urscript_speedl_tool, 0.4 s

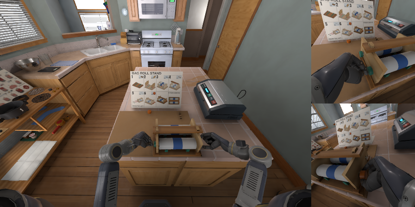R 251 555 288, -80 60 1, 0 0 100, 9, tips 7 35 122, 15 72 124, 6 45 63, -10 43 56, -22 42 51. L -28 557 286, 63 78 -1, -2 0 -100, 0, tips 14 -58 113, 22 -41 120, 3 -47 123, -12 -51 122, -28 -53 109. Base. Head 0 41. Camera 1533, 0 66 75, 100 0 0

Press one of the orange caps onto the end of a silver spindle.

speedl(in_tool([0.001, 0.005, -0.001, 0.00, 0.00, 0.00]), a=5) # right
rq_move(173) # right
set_thumb([0.012, -0.061, 0.005]) # right
set_index([0.000, 0.032, 0.002]) # right
set_middle([0.000, -0.003, 0.011]) # right
set_ring([0.000, 0.000, 0.008]) # right
set_little([-0.001, -0.002, 0.002]) # right
speedl(in_tool([-0.007, 0.010, -0.006, -0.03, 0.04, 0.02]), a=5) # left
rq_move(255) # left
set_thumb([-0.019, 0.076, 0.066]) # left
set_index([0.008, -0.042, 0.023]) # left
set_middle([-0.003, -0.022, 0.014]) # left
set_ring([0.000, 0.000, 0.000]) # left
set_little([0.000, 0.000, 0.000]) # left
set_base([0.000, 0.000, 0.000])
set_head([0.00, 0.00])
